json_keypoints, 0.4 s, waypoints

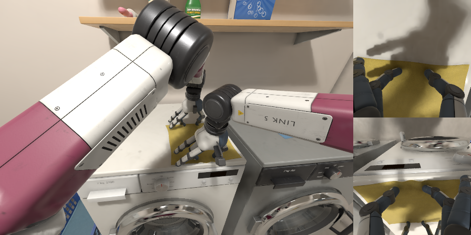R 622 198 867, 18 19 -97, -73 69 0, 49, tips 0 -37 144, 23 98 133, 0 29 145, -23 98 133. L 774 361 867, 12 12 -98, 73 -69 1, 47, tips 0 36 144, 23 -98 133, 0 -29 145, -23 -98 133. Camera 290 57 1210, 68 55 -48, 63 -78 0
{"right": {"points": [600.6, 175.0, 983.2, 647.4, 174.1, 867.6, 597.5, 221.2, 867.3], "thumb": [0.0, -37.1, 144.5], "index": [23.0, 98.5, 132.7], "middle": [0.0, 29.2, 145.5], "ring": [-23.0, 98.5, 132.7]}, "left": {"points": [759.2, 346.5, 985.3, 798.7, 338.2, 867.4, 749.6, 384.3, 867.0], "thumb": [0.0, 35.7, 144.3], "index": [23.0, -98.2, 132.8], "middle": [0.0, -29.3, 145.2], "ring": [-23.0, -98.2, 132.8]}}

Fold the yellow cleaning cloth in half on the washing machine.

{"right": {"points": [596.0, 179.8, 980.2, 636.3, 184.4, 864.2, 597.8, 220.7, 864.3], "thumb": [0.0, -27.2, 144.2], "index": [23.0, 90.0, 138.8], "middle": [0.0, 22.4, 145.2], "ring": [-23.0, 90.0, 138.8]}, "left": {"points": [754.9, 351.5, 983.1, 788.7, 348.3, 865.1, 750.5, 384.1, 864.8], "thumb": [0.0, 27.0, 144.0], "index": [23.0, -88.6, 140.1], "middle": [0.0, -22.6, 145.0], "ring": [-23.0, -88.6, 140.1]}}
